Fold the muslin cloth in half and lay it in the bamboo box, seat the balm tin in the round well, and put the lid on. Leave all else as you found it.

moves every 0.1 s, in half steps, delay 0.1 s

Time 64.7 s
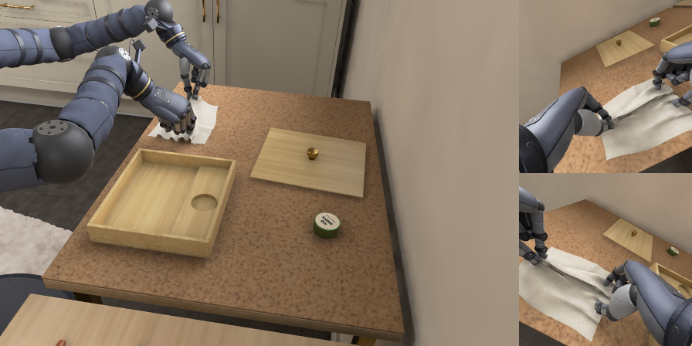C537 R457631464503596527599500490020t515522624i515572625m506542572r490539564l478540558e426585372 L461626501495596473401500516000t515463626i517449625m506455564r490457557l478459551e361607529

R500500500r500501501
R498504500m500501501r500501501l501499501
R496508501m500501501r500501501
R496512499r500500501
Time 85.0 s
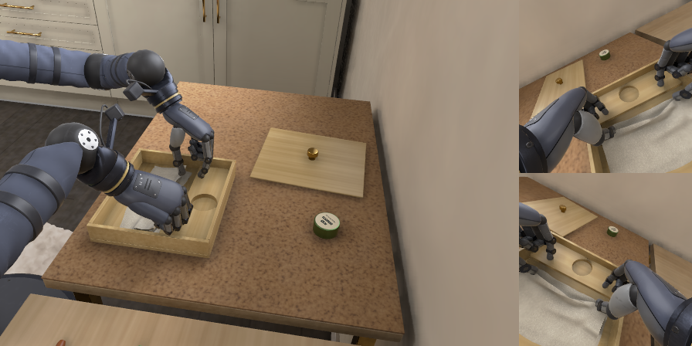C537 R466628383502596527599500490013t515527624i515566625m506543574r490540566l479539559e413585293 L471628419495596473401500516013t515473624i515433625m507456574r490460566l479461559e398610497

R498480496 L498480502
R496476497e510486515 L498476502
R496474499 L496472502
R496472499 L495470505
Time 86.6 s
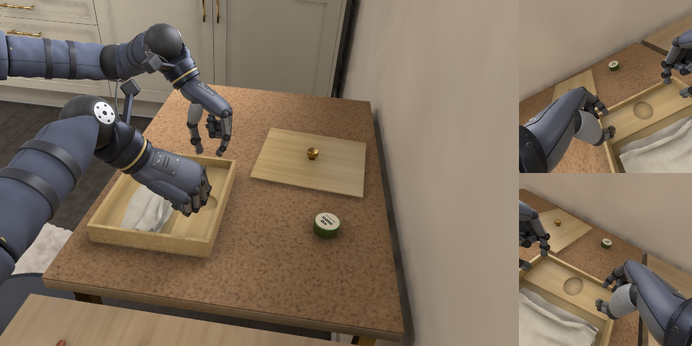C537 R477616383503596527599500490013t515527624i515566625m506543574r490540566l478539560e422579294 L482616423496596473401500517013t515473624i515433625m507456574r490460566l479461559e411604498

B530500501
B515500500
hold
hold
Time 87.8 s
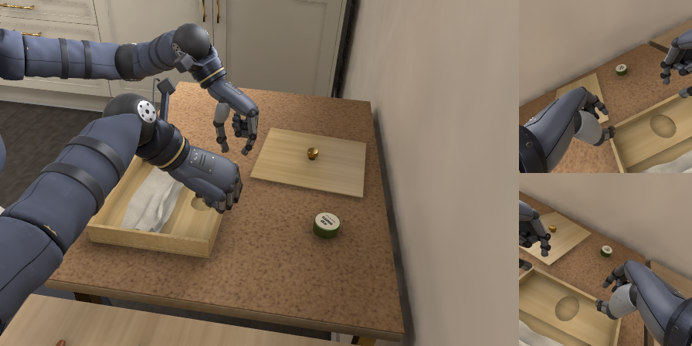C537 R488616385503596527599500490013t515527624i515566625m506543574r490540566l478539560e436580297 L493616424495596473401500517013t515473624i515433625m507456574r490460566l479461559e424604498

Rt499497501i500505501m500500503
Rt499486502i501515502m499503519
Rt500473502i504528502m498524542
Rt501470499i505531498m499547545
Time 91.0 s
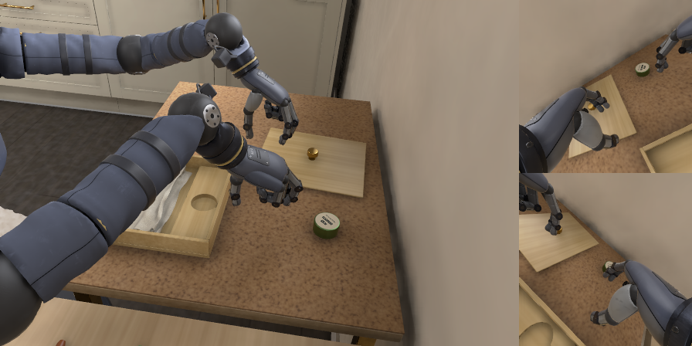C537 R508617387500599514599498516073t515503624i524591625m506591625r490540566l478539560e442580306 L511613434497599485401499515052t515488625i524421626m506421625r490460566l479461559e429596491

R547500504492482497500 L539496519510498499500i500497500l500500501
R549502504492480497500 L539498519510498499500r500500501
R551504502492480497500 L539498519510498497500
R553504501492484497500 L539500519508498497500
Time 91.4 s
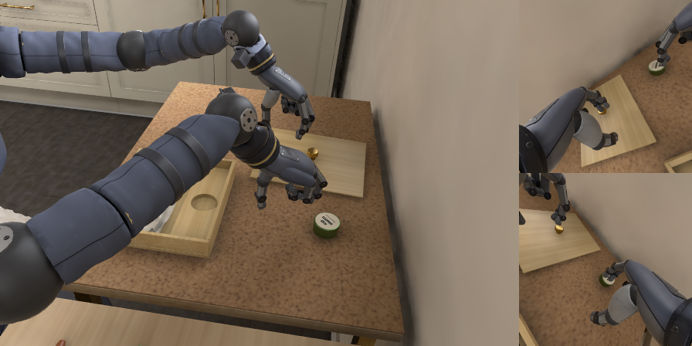C537 R519617387500600508595498531073t515503624i524591625m506591625r490540566l478539560e445579312 L520613439498600492401499514051t515486625i524420625m506420625r490459566l479461560e431592486

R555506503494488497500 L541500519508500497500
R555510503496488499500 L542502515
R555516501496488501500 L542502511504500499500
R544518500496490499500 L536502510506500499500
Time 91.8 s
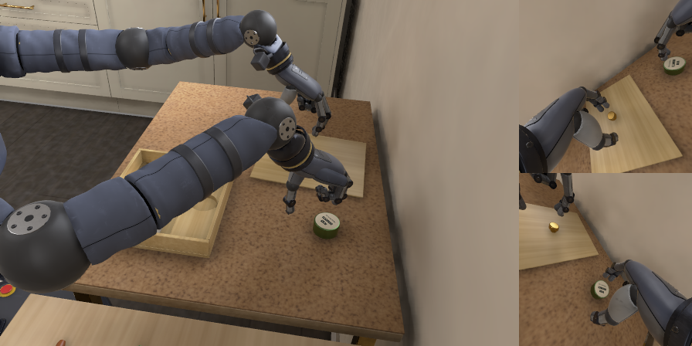C537 R531619388500600503591499541073t515503624i524591625m506591625r490540566l478539560e449581322 L529613443499600497401500514052t515486625i524419625m506419625r490459566l479461560e434588479

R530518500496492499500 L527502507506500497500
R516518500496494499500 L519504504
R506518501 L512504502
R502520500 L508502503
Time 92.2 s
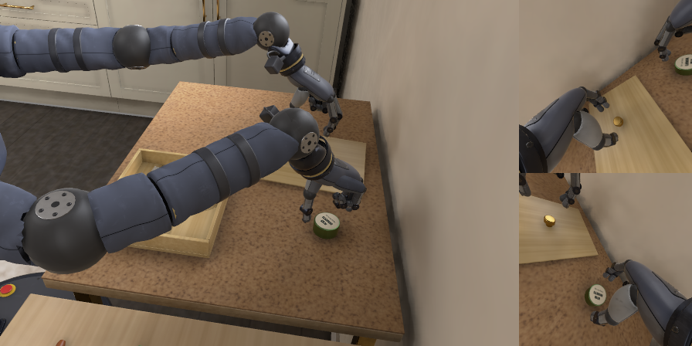C537 R537623388500600500589500546073t515503624i524591625m506591625r490540566l478539560e451583330 L534614444500600500401500514052t515486625i524419625m506419625r490459566l479461560e436583470

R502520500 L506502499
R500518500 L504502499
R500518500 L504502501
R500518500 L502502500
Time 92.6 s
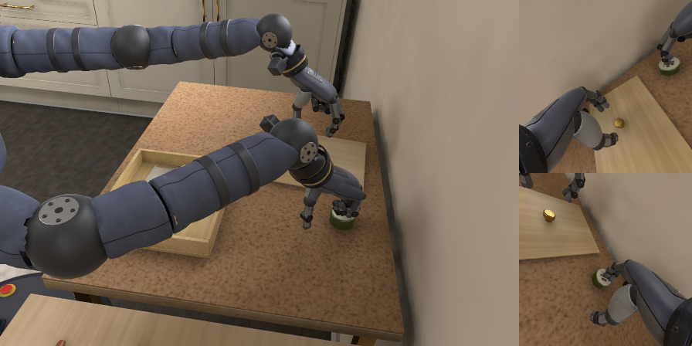C537 R538627388501600500589499546073t515503624i524591625m506590625r490540566l478539560e451585330 L536614445500600500401500513052t515486625i524419625m506419625r490459566l479461560e436582467

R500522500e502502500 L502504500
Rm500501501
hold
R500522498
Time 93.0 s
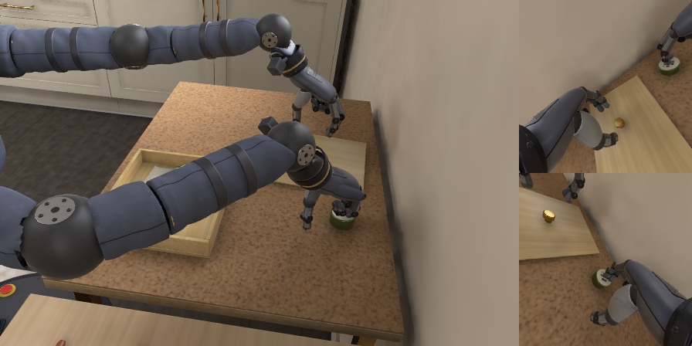C537 R538627388503600501589497546072t515503624i523590625m506590624r490540566l478539560e451585330 L536614445500600500401500514052t515486625i524419625m506419625r490459566l479461560e436582466

Rm501502502
hold
Ri500501500
R500520500m501503502
R500512500
R498504498
R498492498
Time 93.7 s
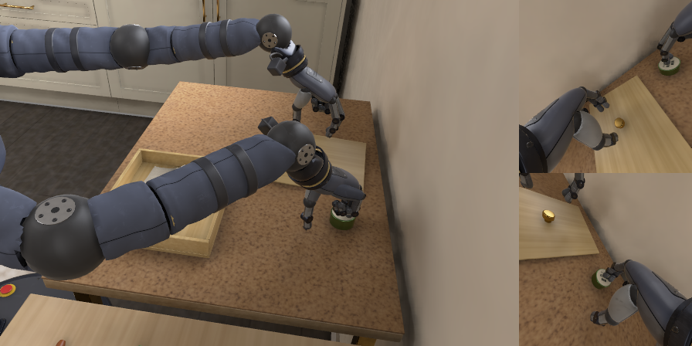C537 R538627388503600501589497546072t515503624i524591625m506589625r490540566l478539560e451585330 L536615444500600500401500514052t515486625i524419625m506419625r490459566l479461560e436582466

R500480500m500504501
R500468502m500501500
R498466500m499499499
R498472500m500498499
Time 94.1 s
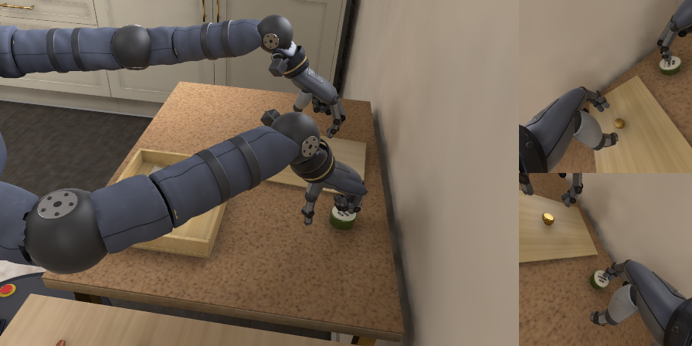C537 R538623388500600500589500546074t515503624i524591625m507593627r490540566l478539560e451583331 L536615445500600500401500513052t515486625i524419625m506419625r490459566l479461560e436582466

R500482500
R500492500
hold
hold
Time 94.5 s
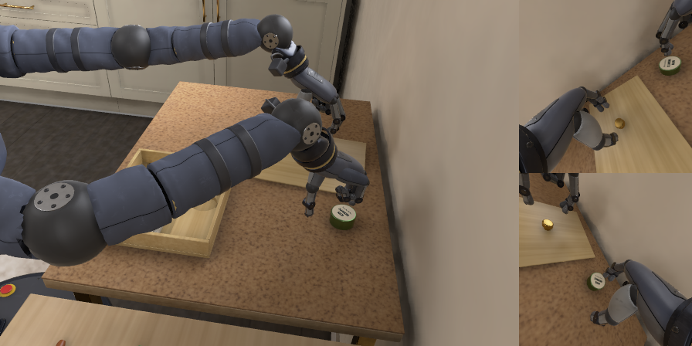C537 R538619388500600500589500546073t515503624i524591625m507591626r490540566l478539560e451581331 L536615445500600500401500514052t515486625i524419625m506419625r490459566l479461560e436582466

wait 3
R502498500
hold
hold
R500500500
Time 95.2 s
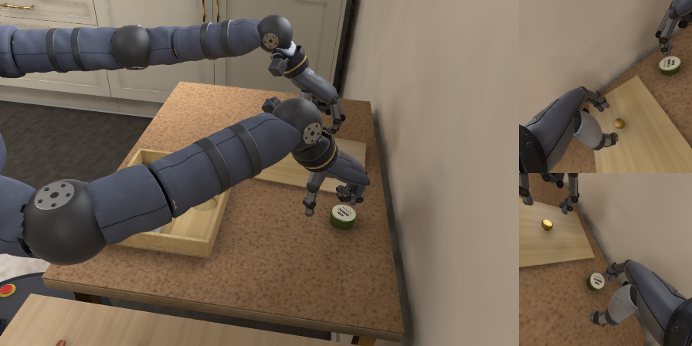C537 R538619388500600500589500546073t515503624i524591625m507591626r490540566l478539560e451581332 L536615445500600500401500514052t515486625i524419625m506419625r490459566l479461560e436582466

hold
R502500502
R504502503
R509502507
R513502510
R516504514
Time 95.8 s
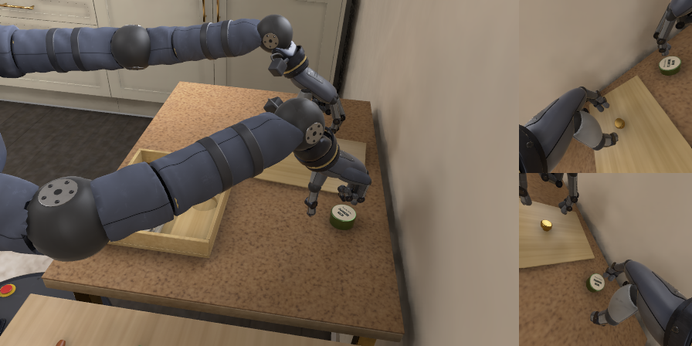C537 R539619388500600500589500546073t515503624i524591625m507591626r490540566l478539560e452581334 L536615445500600500401500514052t515486625i524419625m506419625r490459566l479461560e436582466

R518504516
R518502516
R518502516
R516502514
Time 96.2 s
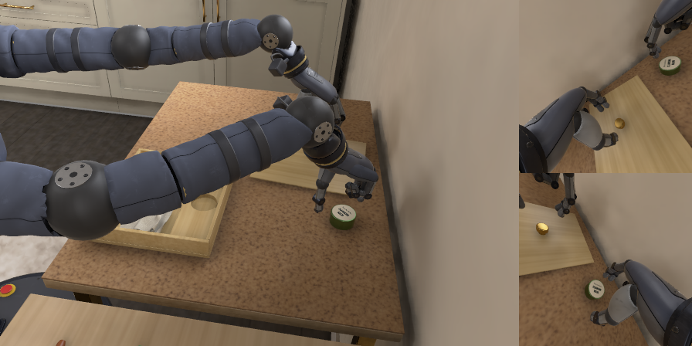C537 R543620392500600500589500546073t515503624i524591625m507591626r490540566l478539560e453581342 L536615445500600500401500514052t515486625i524419625m506419625r490459566l479461560e436582466

R511502511
R509502507
hold
hold
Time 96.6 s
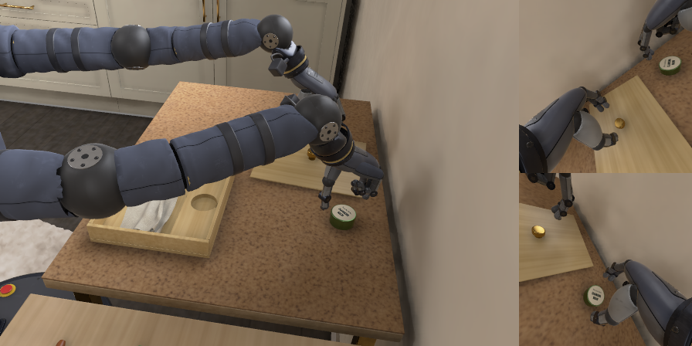C537 R546621394500600500589500546073t515503624i524591625m507591626r490540566l478539560e453581350 L536615445500600500401500514052t515486625i524419625m506419625r490459566l479461560e436582466

hold
R500502500
R500506500
R500512500
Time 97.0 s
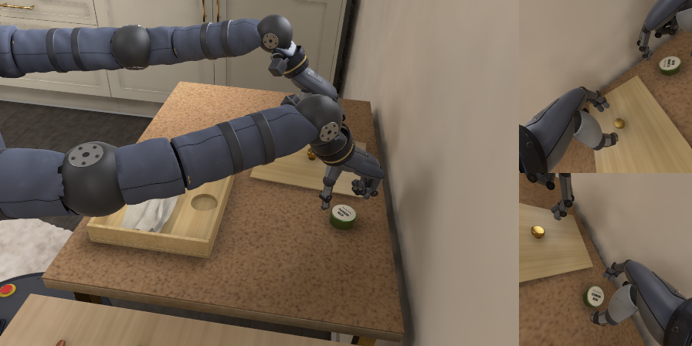C537 R546621394500600500589500546073t515503624i524591625m507591626r490540566l478539560e453581351 L536615445500600500401500514052t515486625i524419625m506419625r490459566l479461560e436582466

R502514498
R502516500
R500518500
R500520500
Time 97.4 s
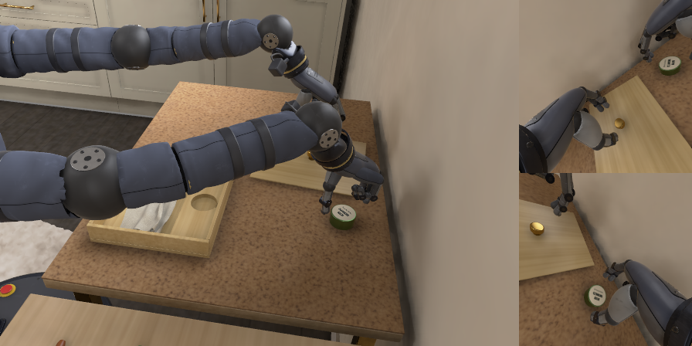C537 R547624394500600500589500546073t515503624i524591625m507591626r490540566l478539560e453582351 L536615445500600500401500514052t515486625i524419625m506419625r490459566l479461560e436582466

R502518500
R500516500
R500514500
R500512498
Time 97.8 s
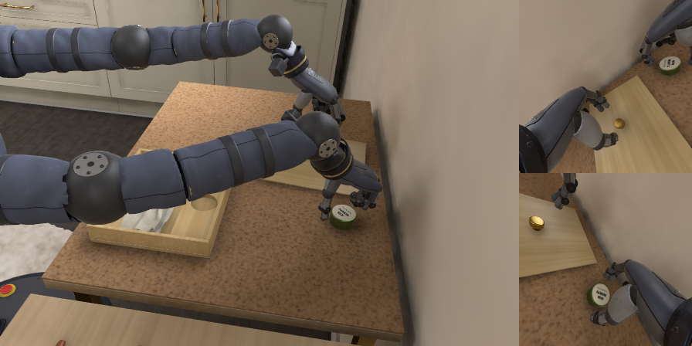C537 R547628394500600500589500546073t515503624i524591625m507591626r490540566l478539560e453585351 L536615445500600500401500514052t515486625i524419625m506419625r490459566l479461560e436582466

R500508500
R500504500
hold
hold
